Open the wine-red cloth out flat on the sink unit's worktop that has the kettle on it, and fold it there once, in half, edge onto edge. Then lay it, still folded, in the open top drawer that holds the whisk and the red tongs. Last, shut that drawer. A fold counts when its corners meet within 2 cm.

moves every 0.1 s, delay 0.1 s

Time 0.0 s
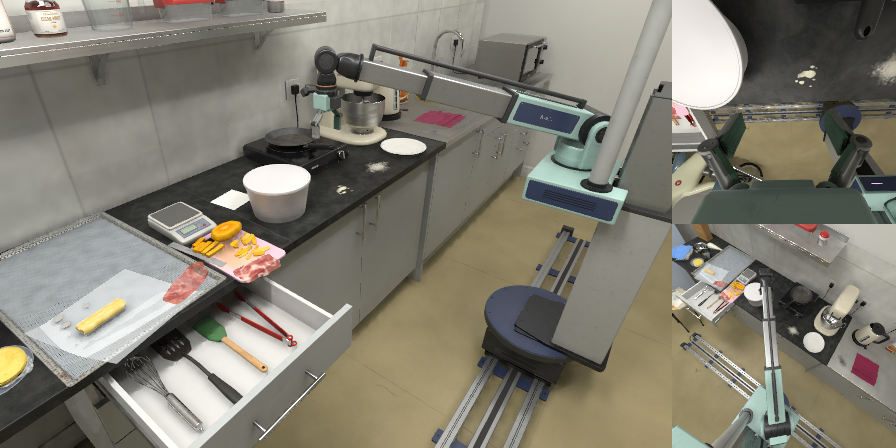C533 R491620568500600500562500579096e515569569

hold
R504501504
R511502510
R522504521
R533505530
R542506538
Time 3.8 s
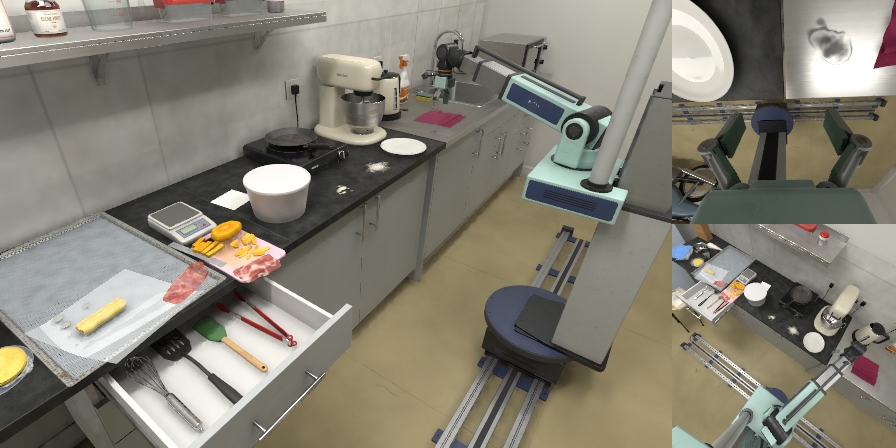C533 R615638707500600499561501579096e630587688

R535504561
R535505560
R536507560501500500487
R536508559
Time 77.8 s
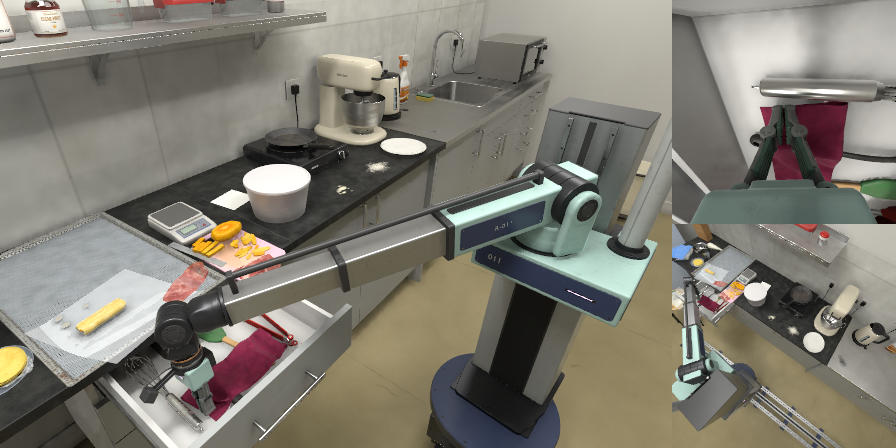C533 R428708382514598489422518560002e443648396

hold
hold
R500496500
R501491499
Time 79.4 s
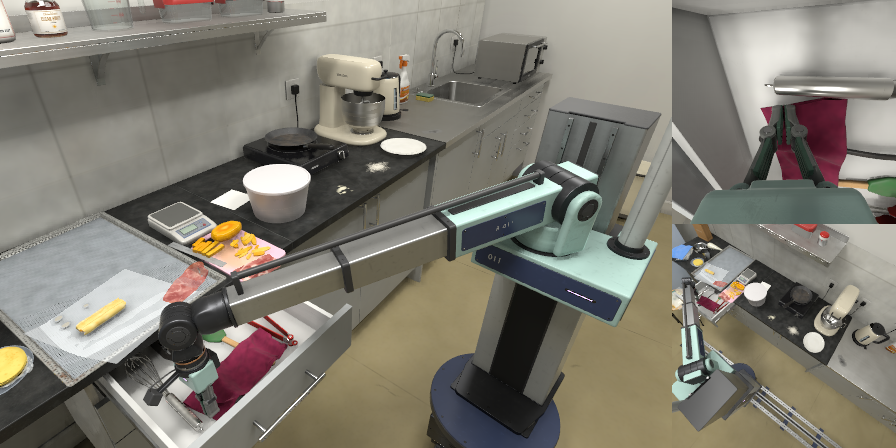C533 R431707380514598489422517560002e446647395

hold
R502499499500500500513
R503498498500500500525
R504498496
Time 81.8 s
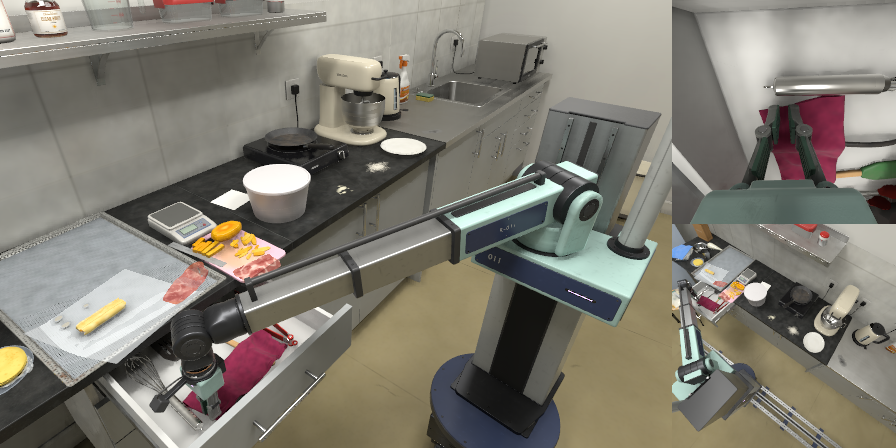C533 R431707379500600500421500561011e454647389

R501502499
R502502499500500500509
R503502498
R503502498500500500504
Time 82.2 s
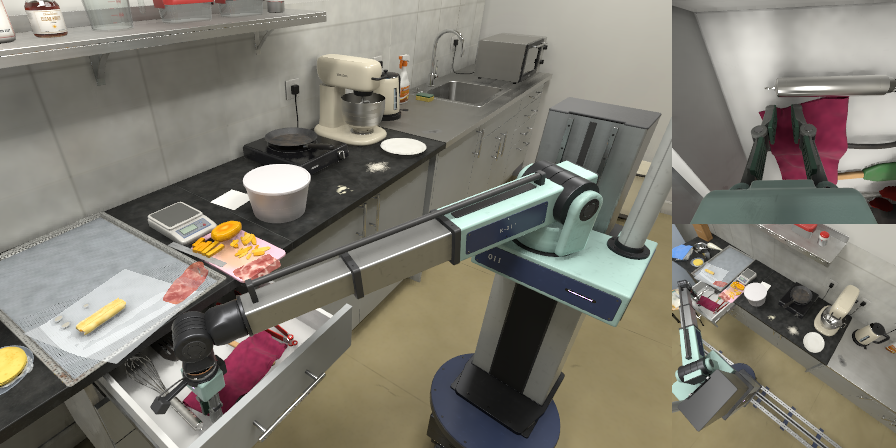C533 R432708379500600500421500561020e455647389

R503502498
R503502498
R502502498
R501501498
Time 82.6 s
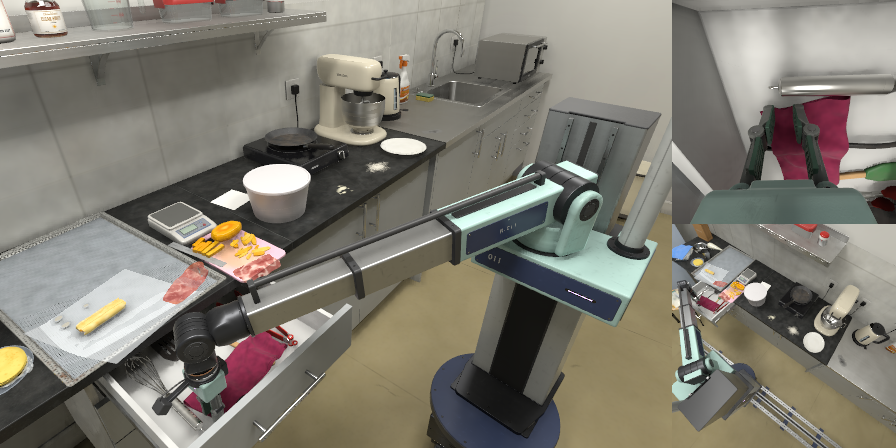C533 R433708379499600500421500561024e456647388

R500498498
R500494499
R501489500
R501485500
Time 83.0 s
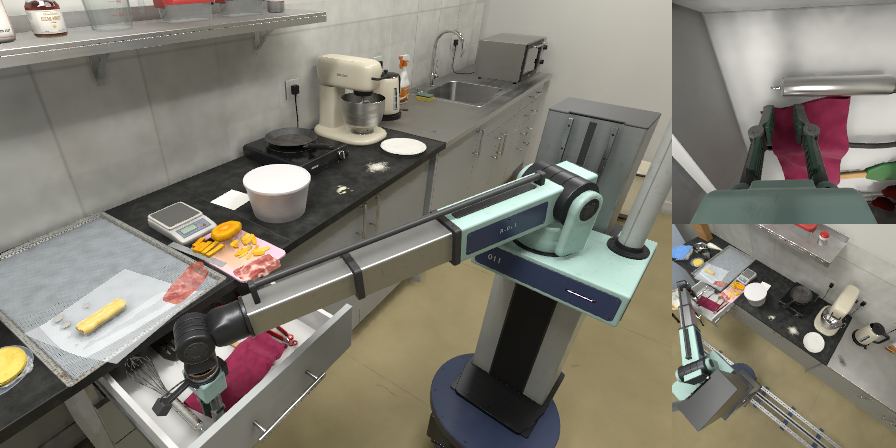C533 R433707378500600500421500561025e456647388

R500487500
R500491500
R500496500
hold
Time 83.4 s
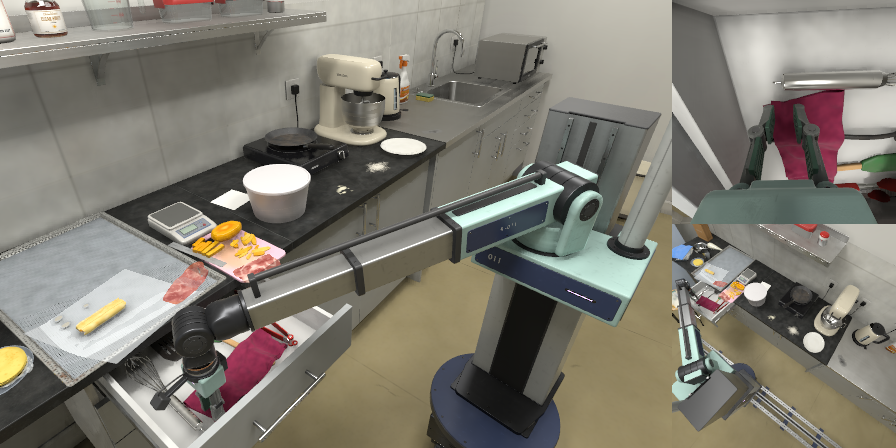C533 R433703378500600500421500561025e456643388

R500499500
hold
hold
R501493501500503500500
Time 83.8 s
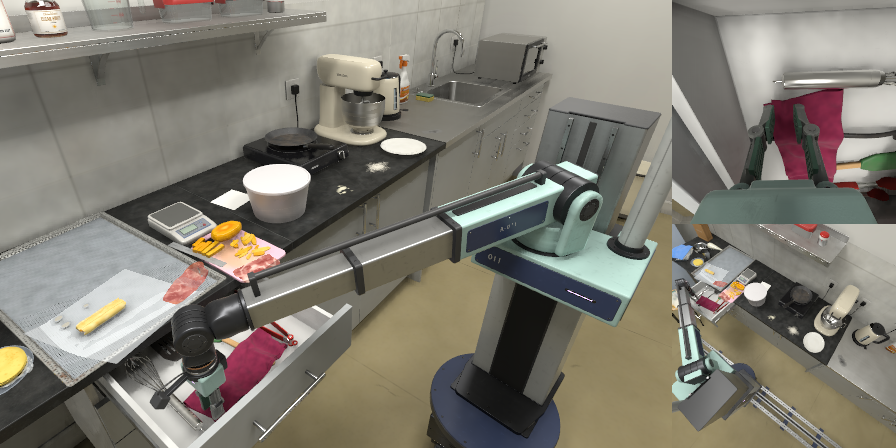C533 R433702378500600500421500561024e456642388

R501484501500507500500
R504470503500512500500
R506460504500516500500
R510459506500519500500
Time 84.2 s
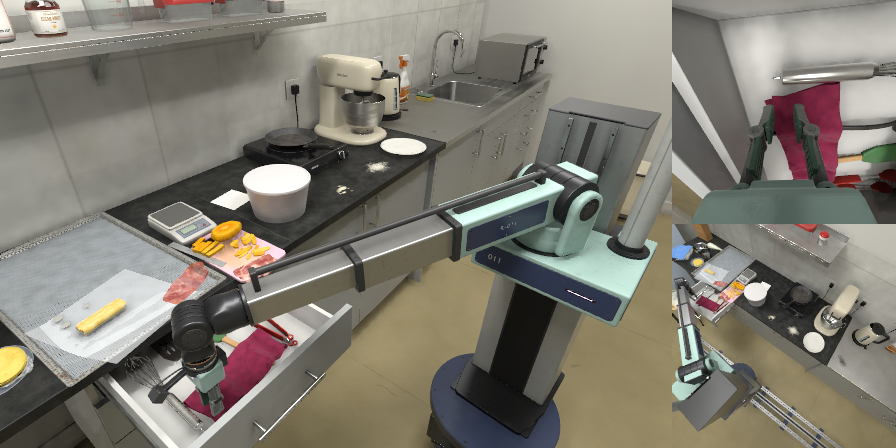C533 R433698378500600500425500566025e456639388

R513464508500521500500
R514473508500522500500
R514480507500523499500
R514483507500523499500
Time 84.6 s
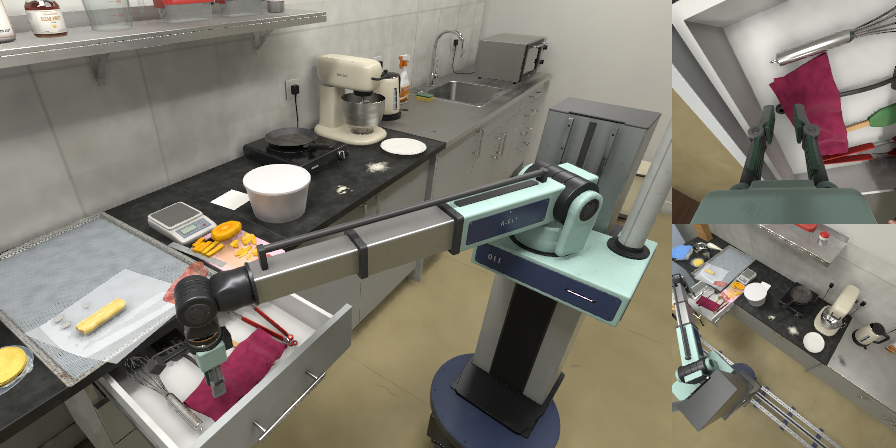C533 R437686381500600500442500582024e460628391

R515484507500523500500
R517484508500523500500
R518484508500523500500
R518484508500523500500
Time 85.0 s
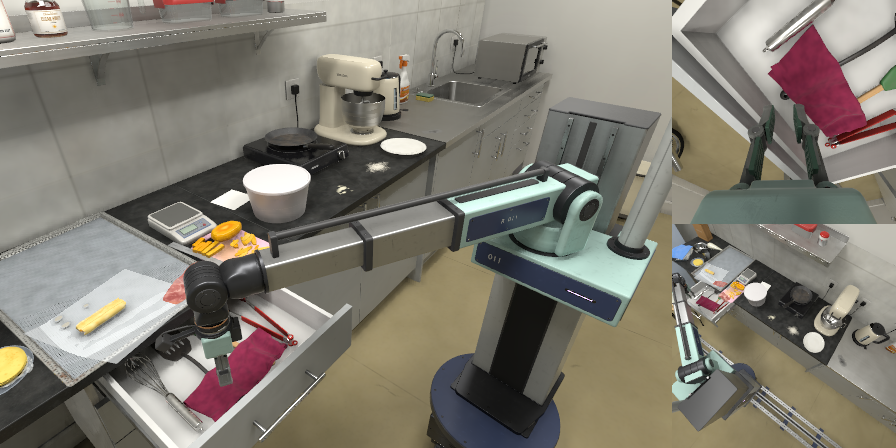C533 R442680383500600500466500594024e465623393

R518484508500523500500
R518484509500523500500
R518484509500523500500
R517485508500522500500
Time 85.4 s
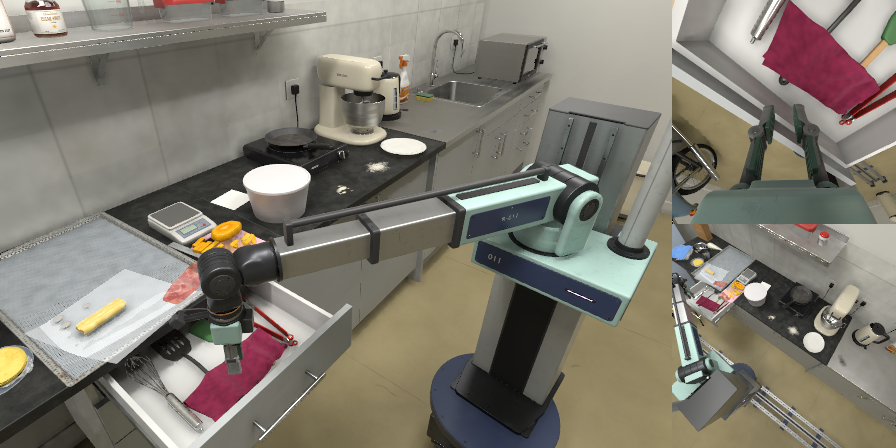C533 R448674386499600500493500600024e472618396

R515486507500520500500
R512489505500516499500
R509492504500512499500
hold
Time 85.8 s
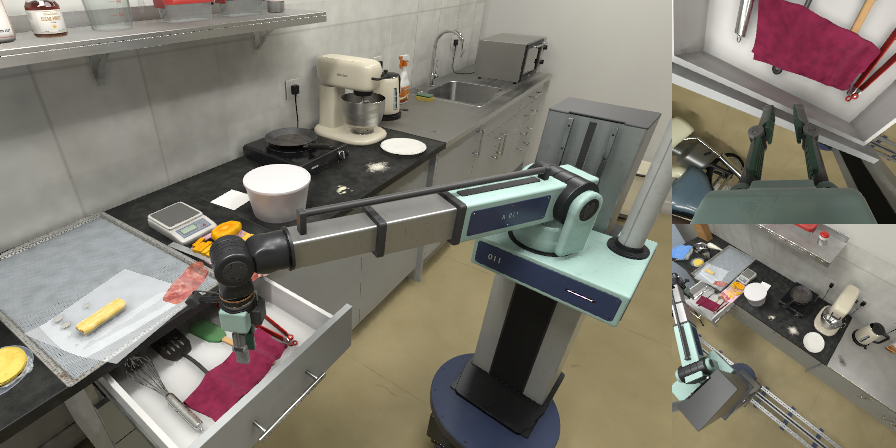C533 R453670389499600500516500599024e477614398

R503498502
hold
hold
hold
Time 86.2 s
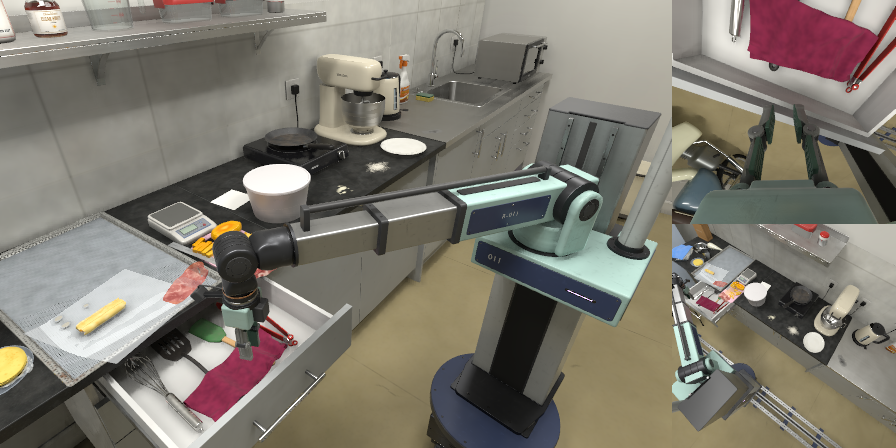C533 R455668389500600500522500597024e478613399

hold
R505500495501500503497
R513501491502500507492
R524501483503501513500
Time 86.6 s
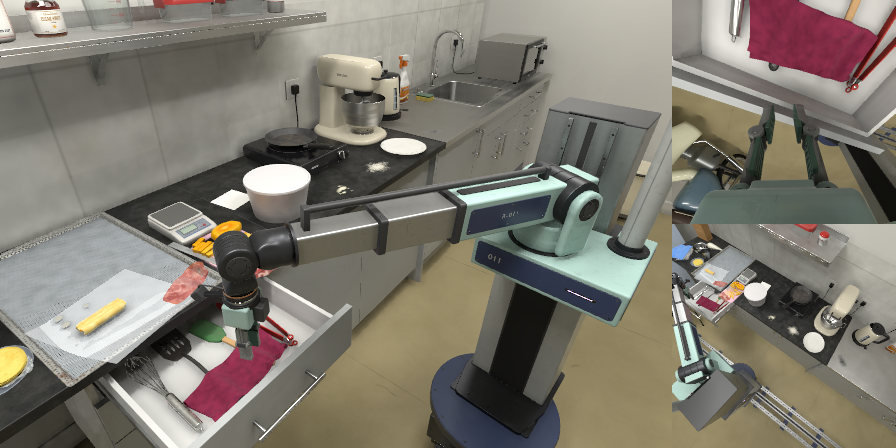C533 R455668389500600500522500598024e478613399

R533502478504501517494
R540502474505501520500
R543502471506501522497
R544502471506501523500
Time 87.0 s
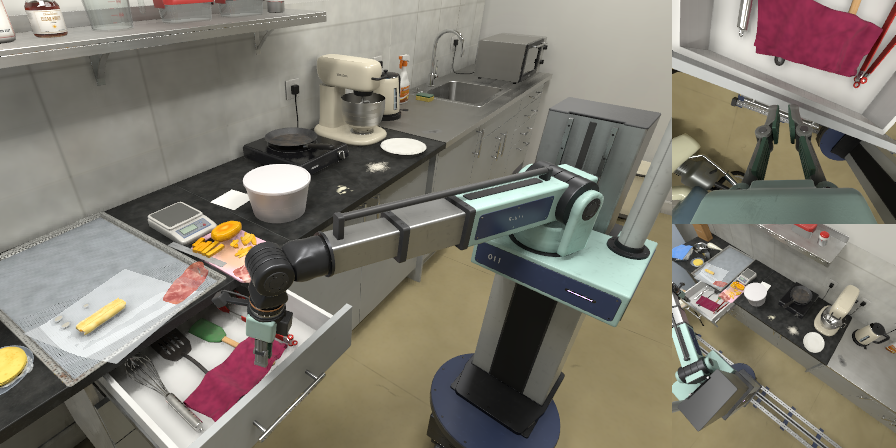C533 R466669382480598505523500597008e503615389

R543504472506501524494
R539508475506501524500
R535513479506501524500
R529519484506501523500
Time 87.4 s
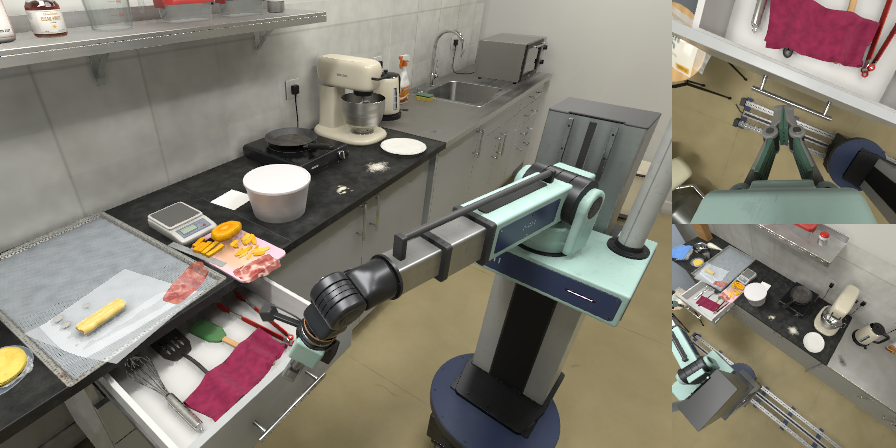C533 R479670374457590511525499597000e523619382

R524523488506501523500
R519528492506501523500
R516532495506501523500
R512534499506500523500
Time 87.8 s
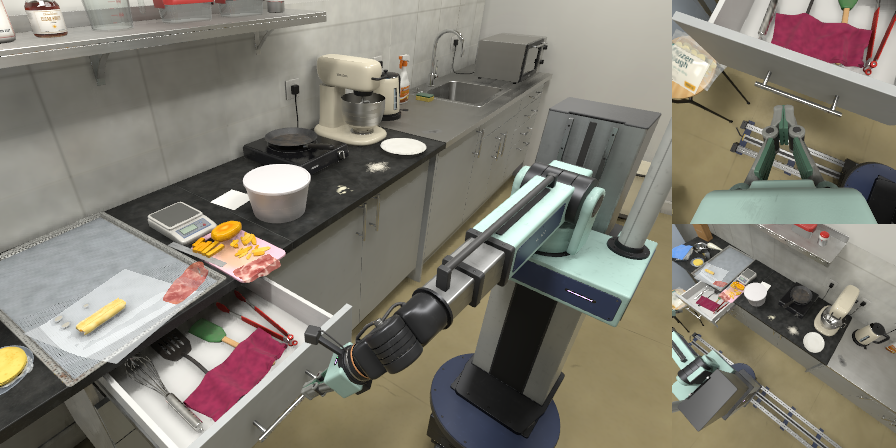C533 R488678369435574518526500597000e543633376

R509534501507500523500
R506532503507500523500
R503530504506501522500
R495530510504501517500
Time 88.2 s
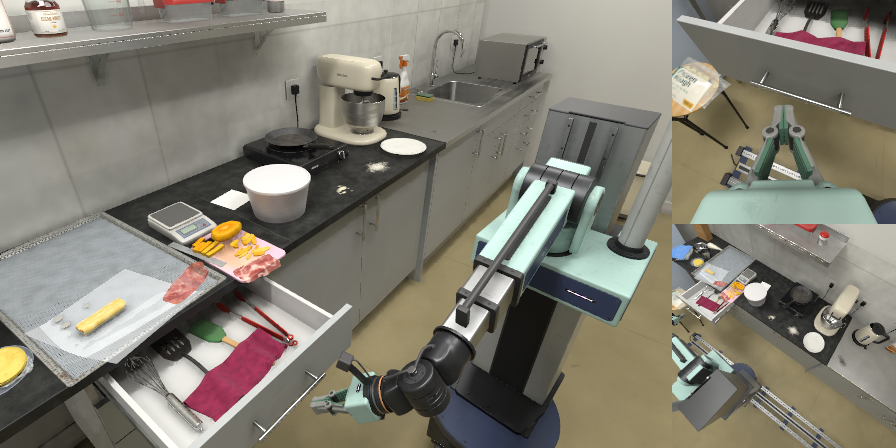C533 R491689369418552523527499596000e554652374

R487531516503500510500
R482526518
R482518517501500501500
R488508511
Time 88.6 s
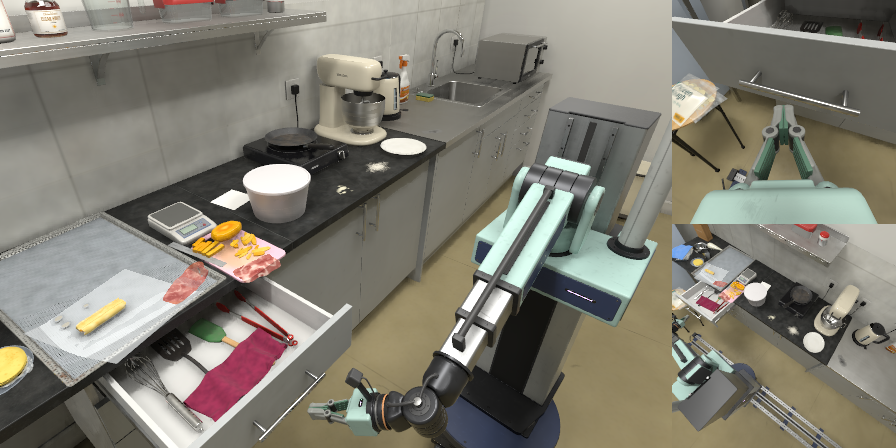C533 R488699373411537525527500596000e554668376

R494503506
hold
hold
hold
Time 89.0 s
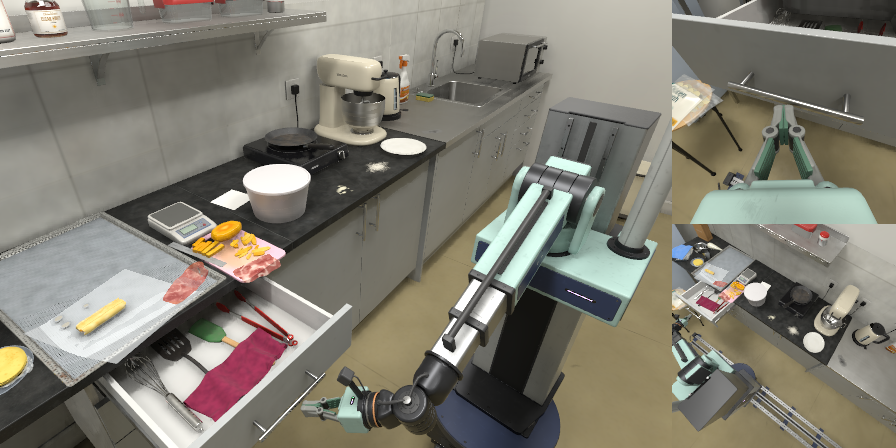C533 R485701376411537525527499596000e551670378

R494500504
R489500508
R483500513
R481500515
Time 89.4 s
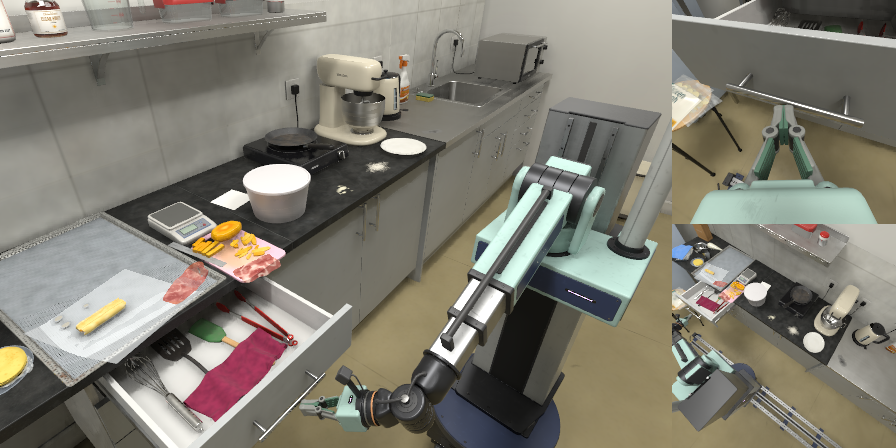C533 R484701377411537525527500596000e550670379

R480500516
R478500518
R476500519
R473500521
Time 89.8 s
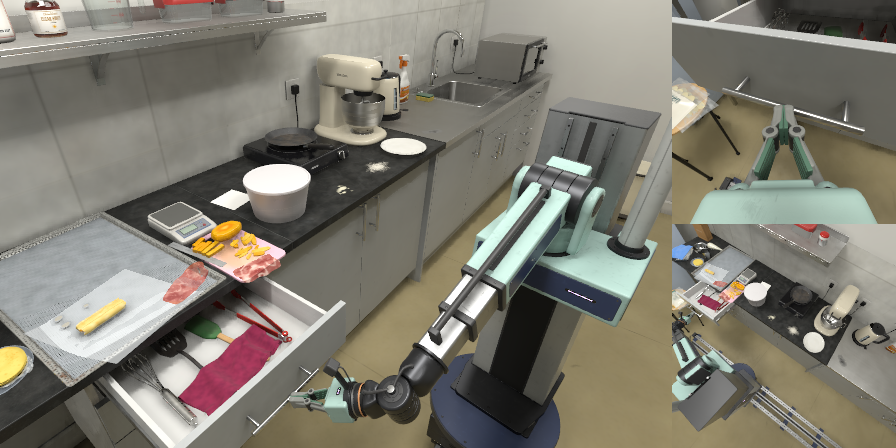C533 R477701382411538525527500596000e543670384

R467500527
R461500531
R456500535
R454500536
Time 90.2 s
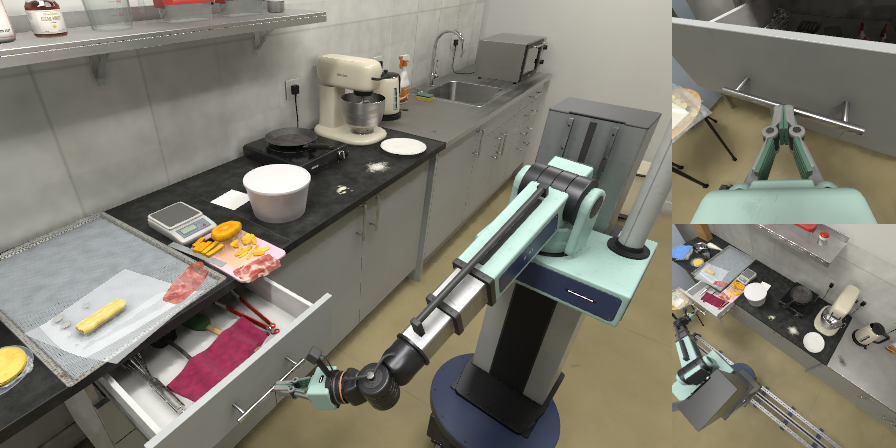C533 R468701389411538525527500596000e537670389

R454500537
R454500536
R455501536
R455501536
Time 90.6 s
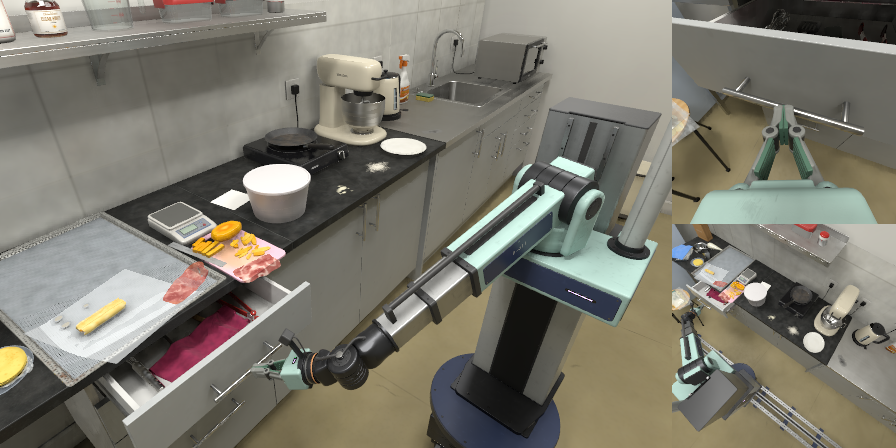C533 R451701403411538525527500596000e520670401

R455501536
R454501536
R454501536
R455501536
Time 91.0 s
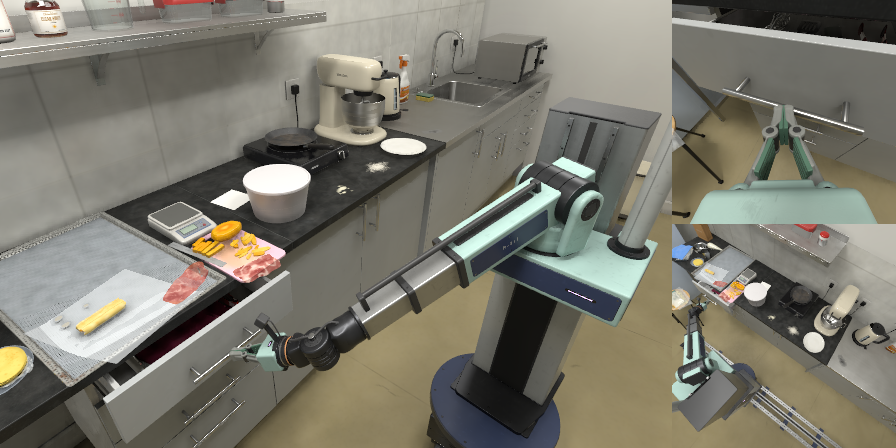C533 R438701413411537525527500596000e510671408

R458501534
R462501530
R469501525
R477501518
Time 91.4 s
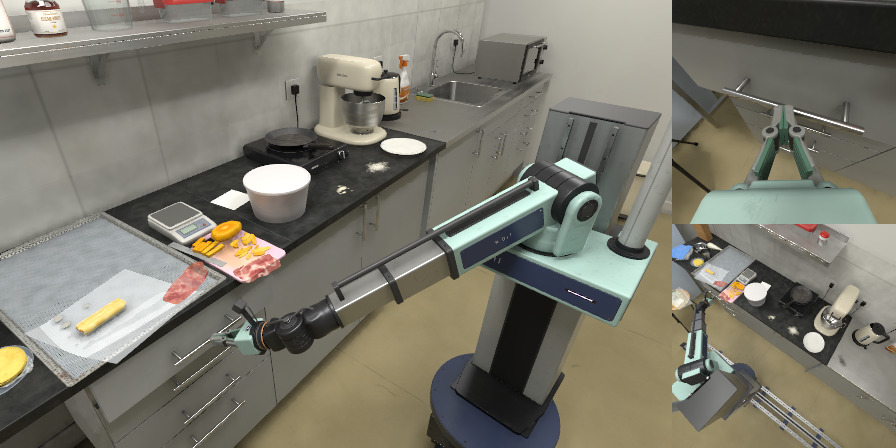C533 R423701424411537525527499596000e496671417

R486501511
hold
hold
hold
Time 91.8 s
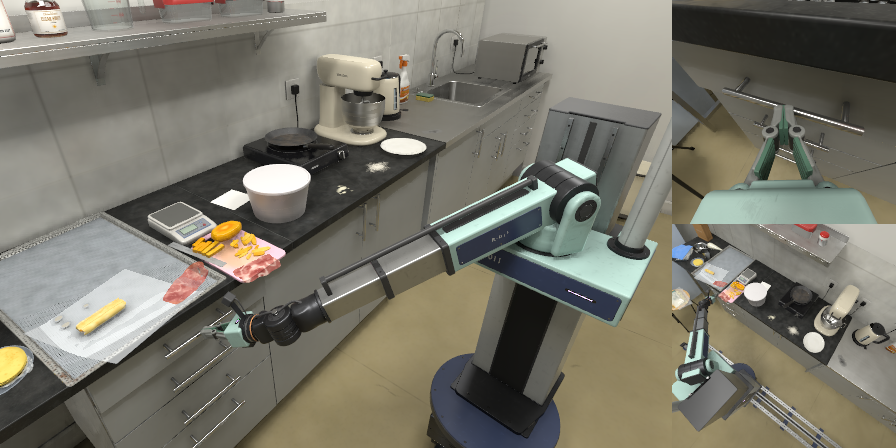C533 R417701429411537525527499596000e491671421

hold
R498501502
R496501503
R494501505
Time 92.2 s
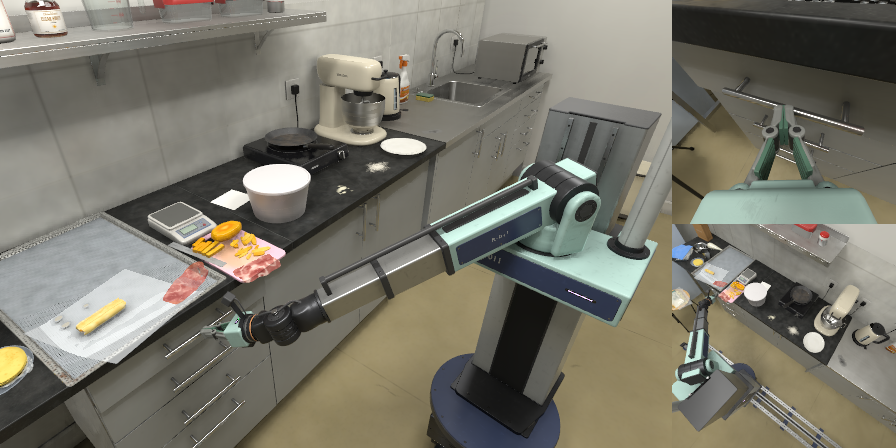C533 R417701429411537525527499596000e491671421

R494501505
R494501505
R494501505
R494500505
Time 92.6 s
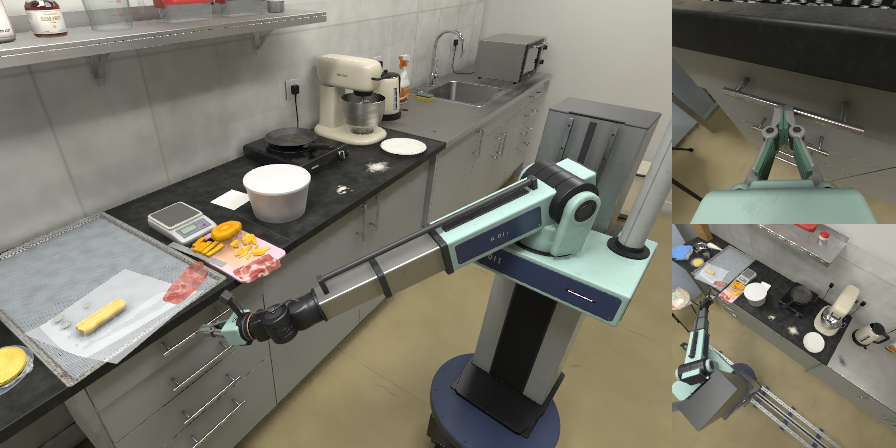C533 R415701430411537525527499596000e489671422

R494500505
R495500504
R495500504
R494500504
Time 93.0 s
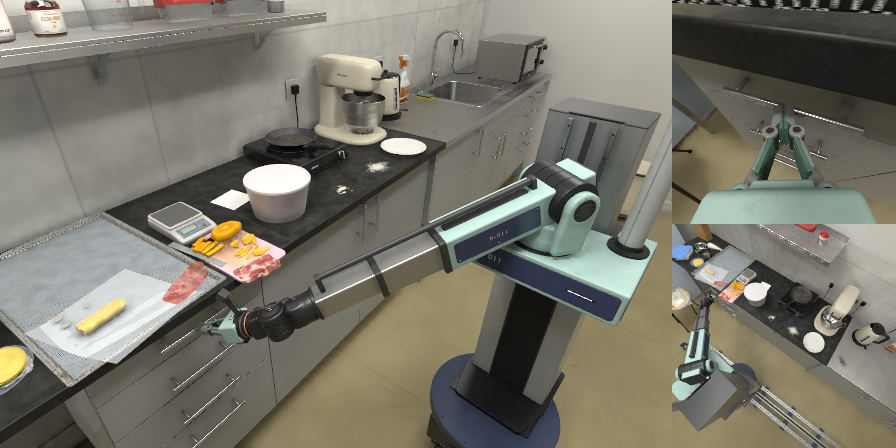C533 R413701432411537525527499596000e487671424

R492500505
R500500500
hold
hold
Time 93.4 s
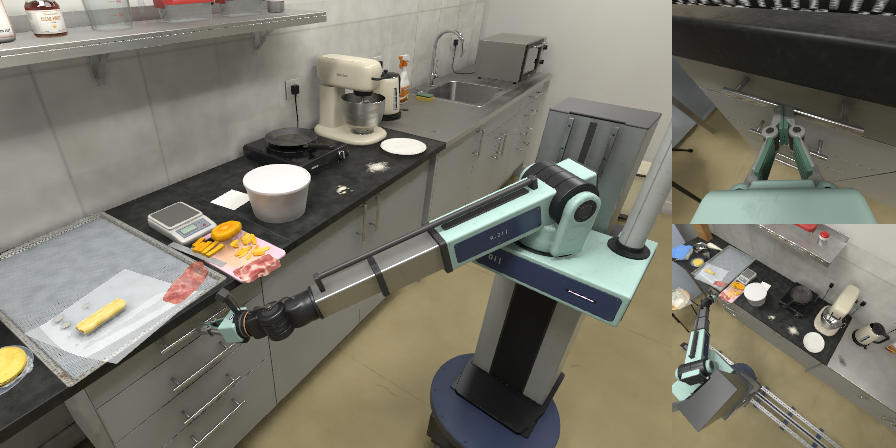C533 R413701432411538525527500596000e487671424

hold
hold
hold
R504500497
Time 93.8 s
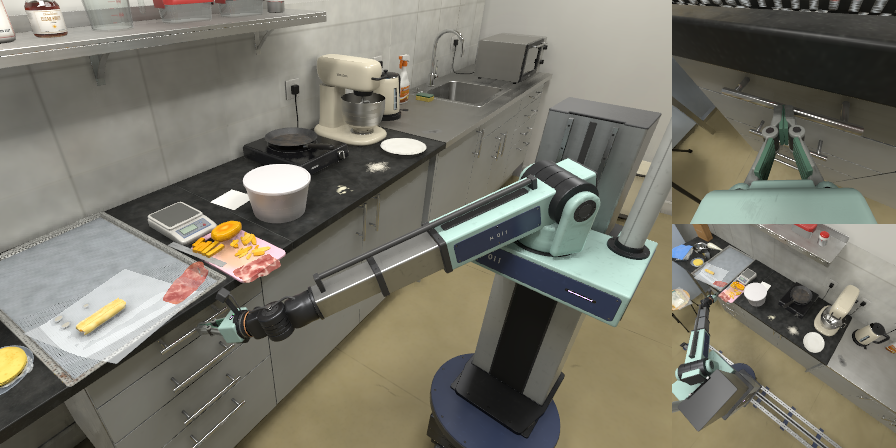C533 R413701432411537525527500596000e487671424

R509500492
R519500484
R528500477500500500540
R539500469500500500540
